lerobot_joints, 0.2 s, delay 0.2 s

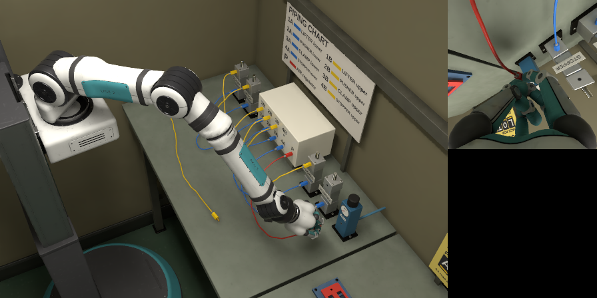R joints 51 74 72 -95 -28 58, 606 -493 104, 65 -7 -76, 75 -8 66, 24, tips 0 32 90, 10 -1 145, -3 -11 124, 9 -14 107, -9 -1 145. Torso joints 940. Base. Camera -77 -1137 1398, 34 60 -73, 87 -49 0
{"j1.pos": 51.2, "j2.pos": 73.7, "j3.pos": 72.2, "j4.pos": -95.0, "j5.pos": -27.9, "j6.pos": 58.4, "grip.pos": 15, "thumb_x.pos": 0.0, "thumb_y.pos": 32.3, "thumb_z.pos": 89.9, "index_x.pos": 9.9, "index_y.pos": -1.3, "index_z.pos": 145.2, "middle_x.pos": -2.9, "middle_y.pos": -11.2, "middle_z.pos": 124.0, "ring_x.pos": 8.6, "ring_y.pos": -13.9, "ring_z.pos": 106.6, "little_x.pos": -9.5, "little_y.pos": -1.4, "little_z.pos": 145.0, "t1.pos": 939.7, "forward.pos": 0.0, "left.pos": 0.0, "turn_left.pos": 0.0}

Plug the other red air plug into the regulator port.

{"j1.pos": 49.3, "j2.pos": 81.1, "j3.pos": 56.2, "j4.pos": -110.5, "j5.pos": -29.9, "j6.pos": 76.0, "grip.pos": 19, "thumb_x.pos": 0.0, "thumb_y.pos": 28.2, "thumb_z.pos": 99.6, "index_x.pos": -5.9, "index_y.pos": -0.6, "index_z.pos": 135.2, "middle_x.pos": -11.7, "middle_y.pos": -16.1, "middle_z.pos": 110.8, "ring_x.pos": 12.4, "ring_y.pos": -16.2, "ring_z.pos": 94.0, "little_x.pos": 6.4, "little_y.pos": -0.2, "little_z.pos": 135.0, "t1.pos": 939.7, "forward.pos": 0.1, "left.pos": 0.0, "turn_left.pos": 0.0}
